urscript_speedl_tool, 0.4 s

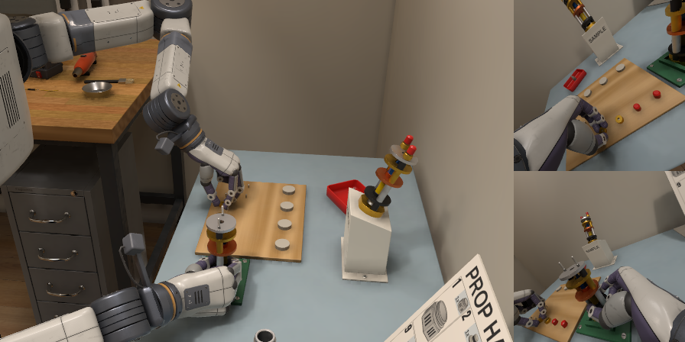R -57 611 745, 15 36 92, 99 -12 -12, 7, tips 22 31 124, 17 63 125, 6 43 72, -10 40 64, -21 39 58. L -69 632 975, 2 100 -1, -99 2 11, 5, tips 15 -35 124, 24 -55 126, 6 -55 125, -10 -40 59, -21 -39 54. Base. Camera 1475, 0 50 87, 100 -1 0

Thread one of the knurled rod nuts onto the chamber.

speedl(in_tool([0.000, 0.000, 0.000, 0.00, 0.00, 0.00]), a=5) # right
rq_move(233) # right
set_thumb([0.000, 0.000, 0.000]) # right
set_index([0.000, 0.000, 0.000]) # right
set_middle([0.000, 0.000, 0.000]) # right
set_ring([0.000, 0.000, 0.000]) # right
set_little([0.000, 0.000, 0.000]) # right
speedl(in_tool([0.000, -0.001, -0.038, 0.00, 0.00, 0.00]), a=5) # left
rq_move(255) # left
set_thumb([0.000, 0.000, 0.000]) # left
set_index([0.000, 0.000, 0.000]) # left
set_middle([0.000, 0.000, 0.000]) # left
set_ring([-0.002, -0.004, -0.006]) # left
set_little([-0.002, -0.005, -0.007]) # left
set_base([0.000, 0.000, 0.000])
